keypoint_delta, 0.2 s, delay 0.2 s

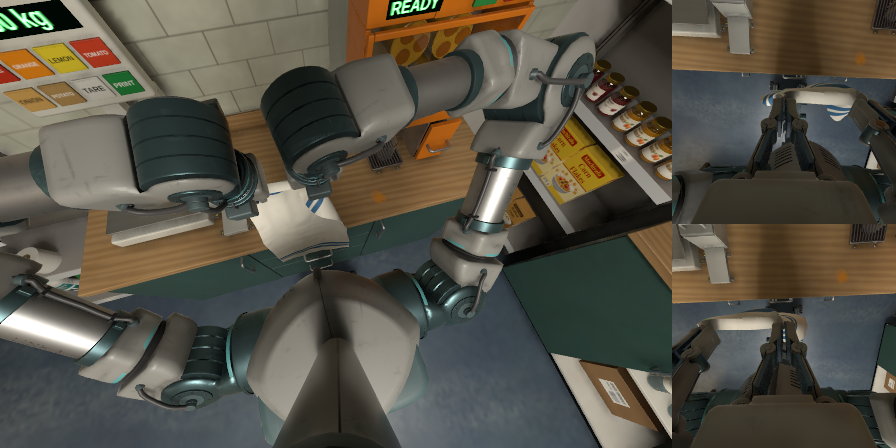R -43 355 221, -10 94 33, 96 1 27, 2. L -141 355 191, -10 94 33, 96 0 27, 2. Base. Head -16 69. Camera 808, 0 93 36, 100 0 0

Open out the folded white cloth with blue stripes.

R499500501497500499505500501 L500500502504500501496500499 B500500500
